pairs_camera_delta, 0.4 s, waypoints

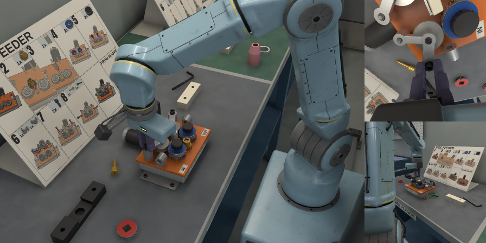R -82 46 879, 3 75 66, 78 40 -49, 12. Camera 698, -3 -75 -66

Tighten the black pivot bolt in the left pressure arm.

position x=+4 y=+0 z=+3 rotation rx=+1.3 ry=+35.1 rz=+31.1 grip=-12
